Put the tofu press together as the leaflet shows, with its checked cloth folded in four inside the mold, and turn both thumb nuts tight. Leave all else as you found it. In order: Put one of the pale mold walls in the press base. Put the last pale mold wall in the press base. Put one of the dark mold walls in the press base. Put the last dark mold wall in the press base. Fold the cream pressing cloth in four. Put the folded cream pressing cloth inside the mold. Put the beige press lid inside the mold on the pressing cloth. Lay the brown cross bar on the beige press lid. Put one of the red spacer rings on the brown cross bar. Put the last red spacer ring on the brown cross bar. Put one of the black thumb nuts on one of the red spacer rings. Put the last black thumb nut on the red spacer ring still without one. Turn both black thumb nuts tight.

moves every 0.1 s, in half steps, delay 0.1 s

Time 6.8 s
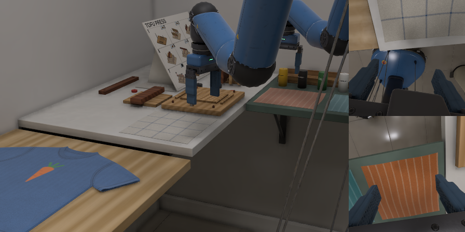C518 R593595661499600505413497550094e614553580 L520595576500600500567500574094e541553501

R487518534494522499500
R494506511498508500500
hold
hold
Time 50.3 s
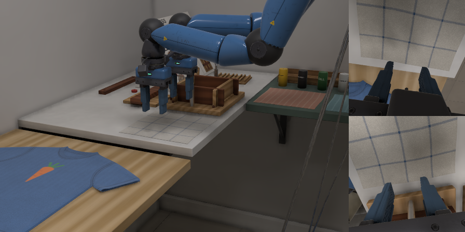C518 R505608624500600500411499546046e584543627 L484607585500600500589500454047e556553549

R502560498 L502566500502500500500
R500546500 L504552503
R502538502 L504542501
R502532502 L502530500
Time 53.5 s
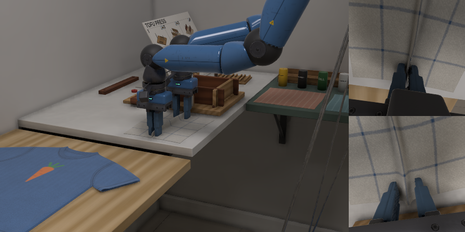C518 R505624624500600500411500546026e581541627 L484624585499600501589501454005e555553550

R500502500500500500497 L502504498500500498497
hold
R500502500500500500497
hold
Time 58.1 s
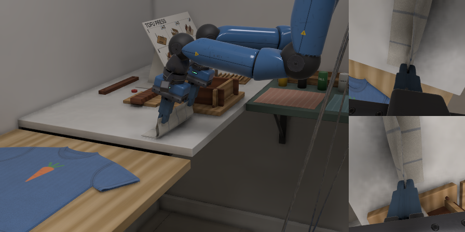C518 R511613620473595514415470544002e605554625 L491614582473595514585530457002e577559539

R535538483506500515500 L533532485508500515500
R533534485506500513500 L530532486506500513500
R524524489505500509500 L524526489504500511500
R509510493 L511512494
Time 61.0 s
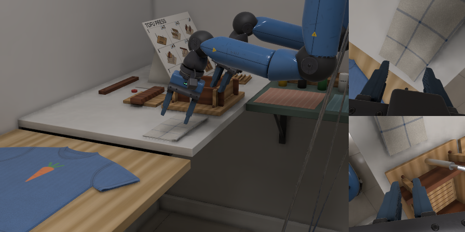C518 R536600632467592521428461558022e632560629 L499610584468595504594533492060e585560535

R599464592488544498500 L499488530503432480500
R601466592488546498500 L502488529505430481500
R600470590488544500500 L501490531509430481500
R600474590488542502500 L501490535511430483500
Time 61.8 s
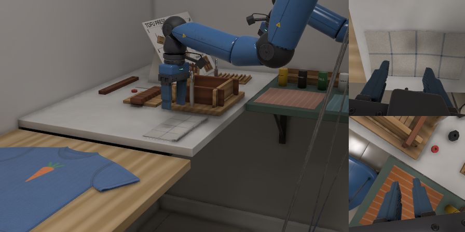C518 R579588670477595520475475594022e656557618 L498607599498600497557504582060e564555552

R530508531 L497504522507480497500
L497500508
hold
L502498498500500500500
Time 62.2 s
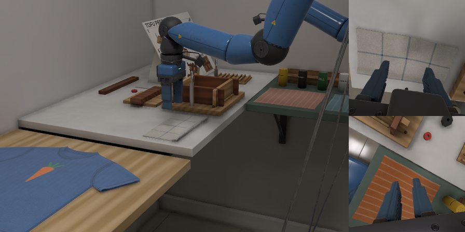C518 R584589676478595520479475595022e655557614 L498607603500600500546500589060e561553554

hold
L500504500
L504526499
L510552498500498500500
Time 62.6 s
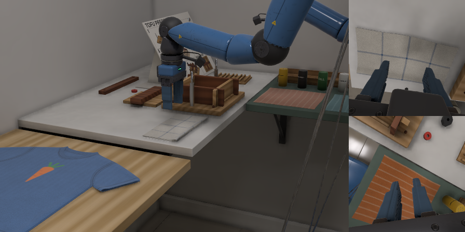C518 R584589676478595520479475594022e655557614 L498608603500600500546500589060e561553554

L510558498
L507550497500498502500
L503540496
L502532498
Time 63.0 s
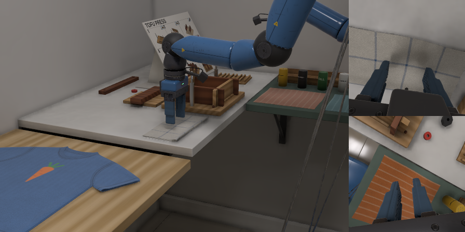C518 R584589676478595520479475594022e655557614 L500620602500600500544500590060e562554553

L502522500
L502512500
hold
L500504498500500500497
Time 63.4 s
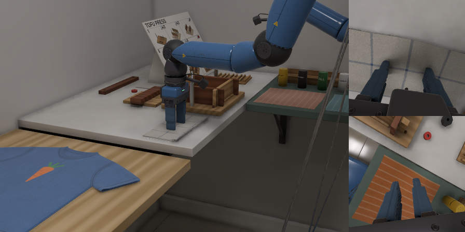C518 R585589676478595520479475594022e655557614 L500624602499600500544500590060e562554554

hold
hold
hold
L500504500500500500497
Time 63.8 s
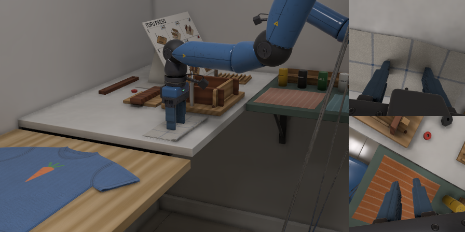C518 R585589676478595520479475595022e655557614 L500624602499600500544500590058e562554553

hold
L500504498500500500497
hold
L502504498500500498497
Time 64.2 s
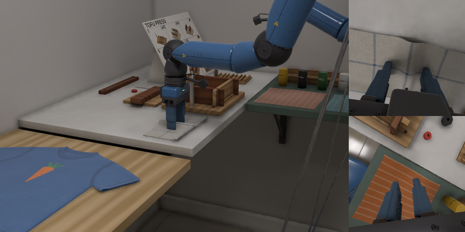C518 R585589676478595520479475594022e655557614 L500624602499600500544500590052e562554553

hold
L500504500500500500497
hold
L502504498500500500497
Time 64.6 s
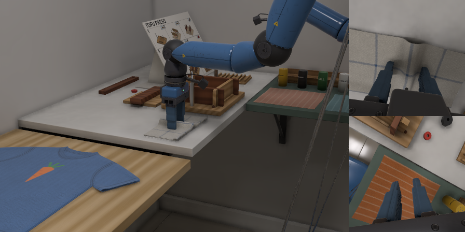C518 R585589676478595520479475594022e655557614 L500624602500600500544500590046e562554553

hold
L500504500500500500497
hold
L500504498500500498497
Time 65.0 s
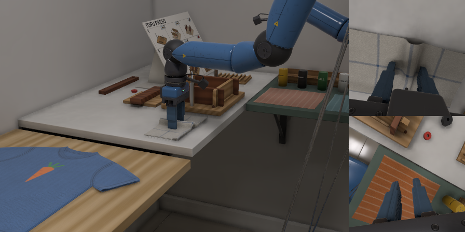C518 R585589676478595520479475594022e655557614 L500624602499600500544500590040e563554553

hold
L500504500500500500497
hold
L502504498500500500497
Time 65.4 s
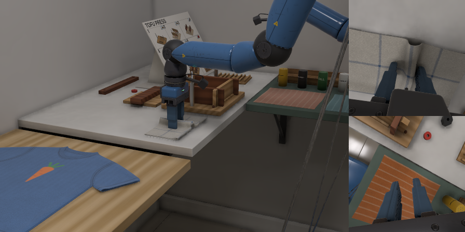C518 R585589676478595520479475594022e655557614 L500624602500600500544500590034e562554554

hold
L502504498500500500497
hold
L500504500498500498497
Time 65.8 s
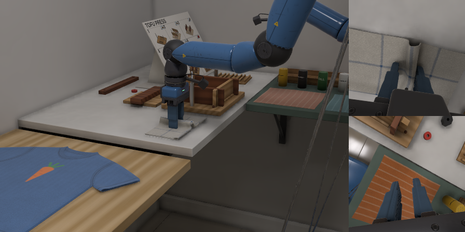C518 R585589676478595520479475595022e655557614 L500624602499600500544500590029e563554553

hold
L500504498500500500497
hold
L502504498500500500497
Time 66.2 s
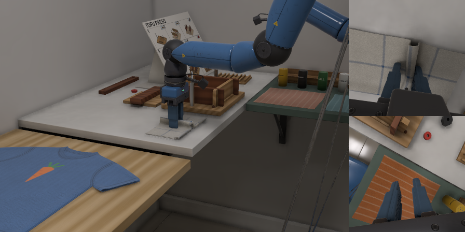C518 R585589676478595520479475594022e655557614 L500624602500600500544500590023e562554554

hold
L500504498500500500497
hold
L500504500500500500497
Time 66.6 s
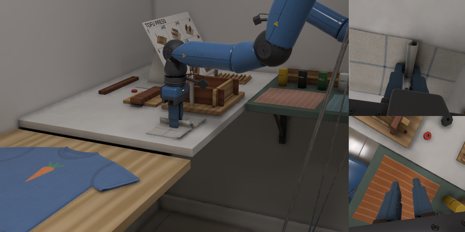C518 R585589676478595520479475594022e655557614 L500624602499600500544500590017e562554553

hold
L502504498500500498497
hold
L500504500500500500497
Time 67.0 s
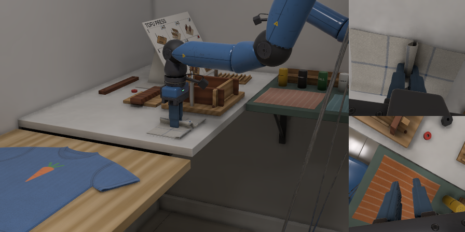C518 R585589676478595520479475594022e655557614 L500624602500600500544500590012e562554553

hold
hold
hold
L500478498500500500495
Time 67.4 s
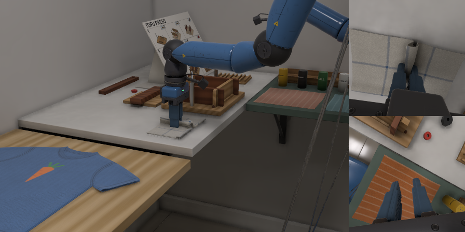C518 R585589676478595520479475594022e655557614 L500624602500600500544500590009e562554554

L500452500500500500495
L498438500
L500436500
L500436500
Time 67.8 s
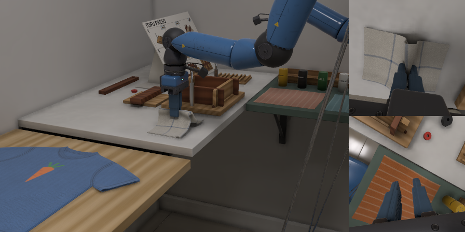C518 R584589676478595520479475595022e655557614 L500614602499600500544500590007e563554553

L500438502
L500438502
L500436502
L501442508
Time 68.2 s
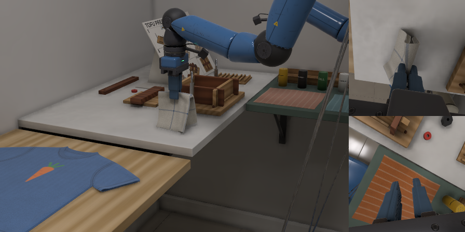C518 R584589676478595520479475594022e655557614 L500599603499600501544500590007e562554553

L501450520498506500500
L501454549496524501500
L498456579493542503500
L499460599491558507500
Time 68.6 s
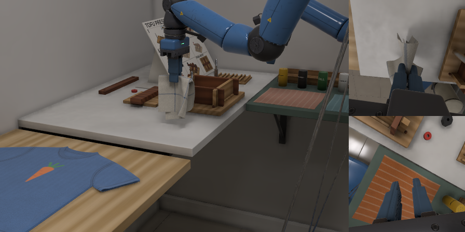C518 R584589675478595520479475594022e655557614 L500588610498600498555502583007e559552558

L502466608490570511500
L500472609492574513500
L496476607494576513500
L494480604496576514500
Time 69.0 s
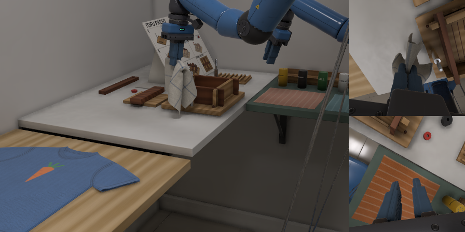C518 R584589676478595520479475595022e655557614 L500581634488599494589513543007e555543574

L494484606500576514500
L495488615502576514500
L496492621504574517500
L496498619504564513500
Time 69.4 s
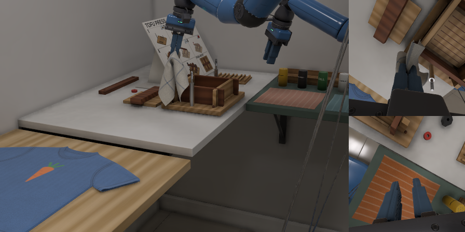C518 R584589675478595520479475594022e655557614 L499578659477597504596523486003e554534588

L499508603505548509500
L500522569505528507500
L501532533504510503500
L498522510502502500500
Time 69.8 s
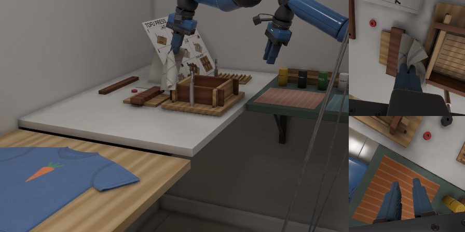C518 R584589676478595520479475595022e655557614 L499581678474596513586529458003e552521599

L498506502
hold
hold
hold
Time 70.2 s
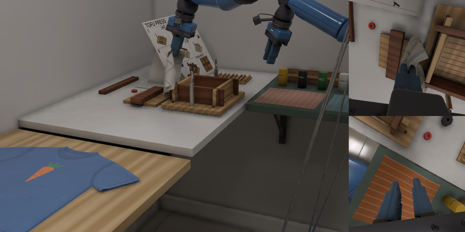C518 R584589676478595520479475594022e655557614 L499583679474596514586530458003e552519601

hold
hold
hold
hold
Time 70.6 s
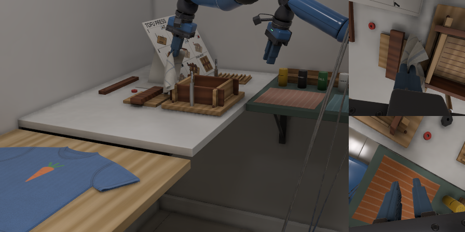C518 R584589676478595520479475595022e655557614 L499583679474595514586530458003e552519601

hold
hold
hold
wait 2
L497474495504500501500
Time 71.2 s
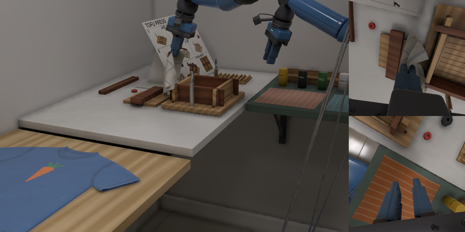C518 R584589676478595520479475595022e655557614 L499583679474595514586530458003e552519601

L491446491506500501500
L486424486508500499500
L481414479510498498500
L475426462512488498500
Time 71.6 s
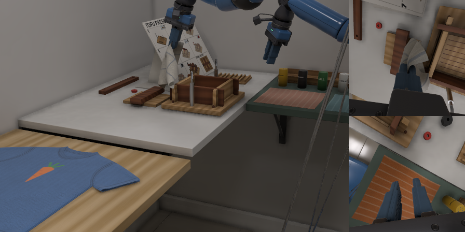C518 R584589676478595520479475595022e655557614 L497573677474595518586532460003e552523597

L471446441515476496500
L467468424515466494500
L463486413515458494500
L463496407515456494500
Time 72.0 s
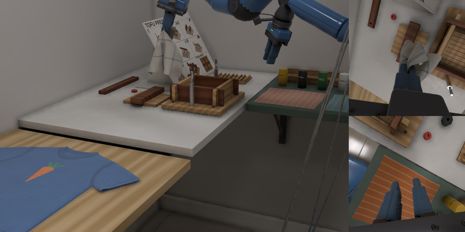C518 R584589676478595520479475595022e655557614 L491560665473593524592533478003e550531589

L463500407513456492500
L461500407513454492500
L463500407513454492500
L474504407515452492500
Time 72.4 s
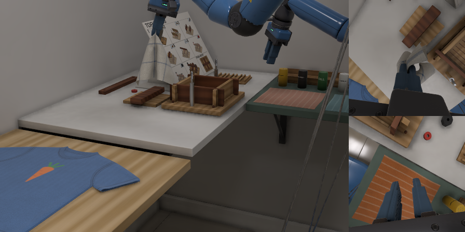C518 R584589676478595520479475595022e655557614 L482559645469592524595528514003e549539577

L488506407515450492500
L505508414515450492500
L520510422515450494500
L535514430515452494500
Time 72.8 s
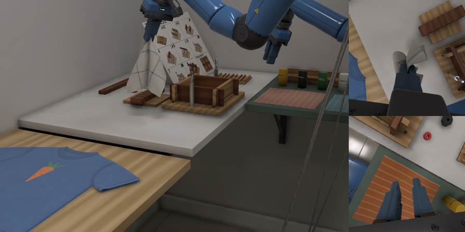C518 R584589676478595520479475595022e655557614 L479560625466591524584518551003e552546565

L548516438515454494500
L553514443513456494500
L556512448513460494500
L549512457511466496500
